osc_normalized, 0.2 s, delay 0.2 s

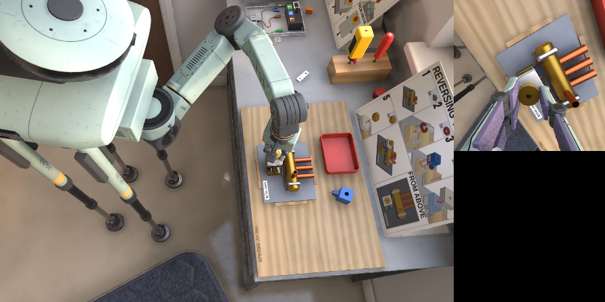R 580 -14 110, 1 1 -100, 97 -26 1, 27. Base. Camera 510 -438 1053, -7 39 -92, 98 17 0

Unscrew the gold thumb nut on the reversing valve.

[0.000, 0.000, 0.000, 0.000, 0.000, 0.000, 0.98, 0.000, 0.000, 0.000]
